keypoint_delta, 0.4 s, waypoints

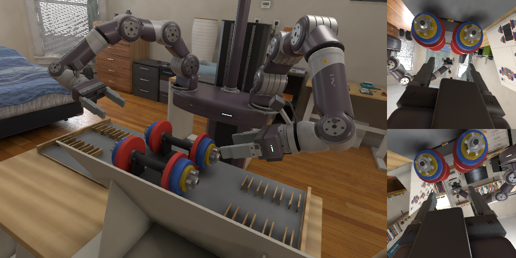R -236 273 692, 85 34 -40, 47 -16 87, 75. L 122 273 503, -79 44 42, -47 -2 -88, 75. Base. Camera 455, 4 43 90, 100 -9 0

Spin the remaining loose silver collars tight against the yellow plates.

done
